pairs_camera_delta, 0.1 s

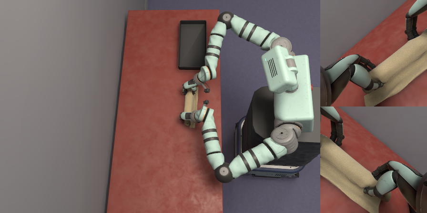R 158 -72 1878, 6 54 84, -99 -6 11, 21, tips 12 17 105, 17 55 106, 4 47 107. L 142 61 1822, 10 22 97, 99 6 -11, 21, tips 11 -18 105, 18 -58 106, 3 -45 106. Base. Camera 2528, -8 -39 -92

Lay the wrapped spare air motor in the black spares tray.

R: position x=+0 y=+0 z=-2 grip=-15 thumb thumb_x=+0 thumb_y=+4 thumb_z=-1 index index_x=+0 index_y=-2 index_z=-1 middle middle_x=+0 middle_y=-8 middle_z=-2 | L: position x=+0 y=+0 z=+0 grip=-16 thumb thumb_x=+1 thumb_y=-3 thumb_z=+0 index index_x=+0 index_y=+3 index_z=-1 middle middle_x=+1 middle_y=+7 middle_z=-1 | base forward=+0 left=+0 turn_left=+0.0
